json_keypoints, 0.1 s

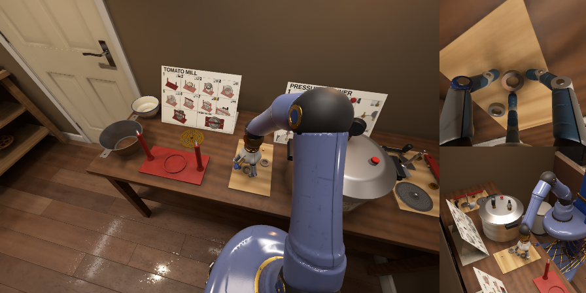R 476 143 29, 0 -1 -100, 86 51 0, 53, tips 0 -35 147, 30 17 146, -30 17 147. Base. Camera 14 168 734, 62 14 -78, 22 -98 0
{"arm": {"points": [476.5, 143.9, 149.1, 444.8, 124.6, 29.2, 508.0, 161.9, 28.9], "thumb": [0.0, -34.8, 146.8], "index": [30.0, 17.3, 146.4], "middle": [-30.0, 17.1, 146.7]}, "base": [0.0, 0.0, 0.000]}

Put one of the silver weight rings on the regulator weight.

{"arm": {"points": [476.6, 144.0, 146.8, 444.9, 124.7, 26.9, 508.1, 162.0, 26.7], "thumb": [0.0, -35.2, 146.8], "middle": [-30.2, 17.1, 146.7]}, "base": [0.0, -0.1, 0.000]}
